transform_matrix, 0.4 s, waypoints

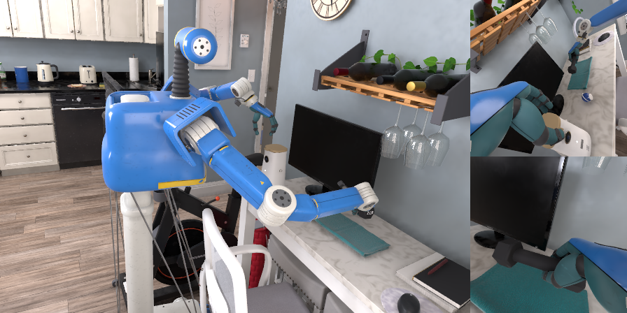R 677 -310 1020, 0 52 -86, 97 19 11, 0, tips 14 47 122, 20 57 123, 4 63 121. L 451 97 1226, 8 -4 -100, -87 49 -9, 46, tips 15 -16 124, 21 -77 125, 4 -77 125. Base. Camera -179 -1255 1654, 33 88 -35, 94 -32 6
right matrix: -0.222 0.975 -0.005 0.677 0.834 0.193 0.516 -0.310 0.504 0.111 -0.856 1.020; gripper: 0.000; thumb: 0.014 0.047 0.122; index: 0.020 0.057 0.123; middle: 0.004 0.063 0.121
left matrix: -0.494 -0.866 0.076 0.451 -0.869 0.493 -0.040 0.097 -0.002 -0.086 -0.996 1.226; gripper: 0.046; thumb: 0.015 -0.016 0.124; index: 0.021 -0.077 0.125; middle: 0.004 -0.077 0.125
base: 0.000 0.000 0.000

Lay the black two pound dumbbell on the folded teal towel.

right matrix: -0.217 0.973 0.085 0.691 0.881 0.158 0.447 -0.308 0.421 0.171 -0.891 0.963; thumb: 0.019 0.062 0.116; index: 0.020 0.042 0.116; middle: 0.004 0.062 0.120
left matrix: -0.494 -0.866 0.076 0.450 -0.869 0.493 -0.041 0.098 -0.002 -0.087 -0.996 1.227
